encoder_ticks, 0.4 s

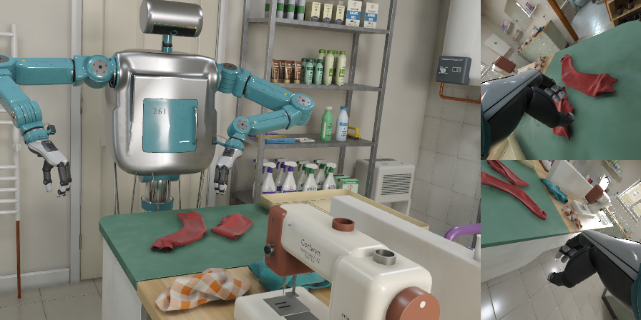R joints 27 90 -43 108 96 -35 -21, 407 -414 1002, 0 0 -100, 84 53 0, 35, tips 15 22 124, 21 72 126, 4 72 126. L joints 68 53 -100 134 22 -55 61, 355 110 961, 6 -4 -100, -77 63 -7, 38, tips 15 -20 124, 21 -73 125, 4 -74 125. Torso joints 404. Base. Camera 1829 -559 1417, -88 43 -21, 43 90 7
2350,3067,1556,3276,3145,1645,1804,35,15,22,124,21,72,126,4,72,126,2827,2649,910,3570,2298,1426,2738,38,15,-20,124,21,-73,125,4,-74,125,404,0,0,2048

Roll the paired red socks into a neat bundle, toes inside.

2349,3063,1556,3272,3143,1643,1803,35,15,21,125,21,72,126,4,72,125,2861,2810,871,3574,2351,1598,2612,38,15,-20,124,21,-73,125,4,-74,125,405,0,0,2048
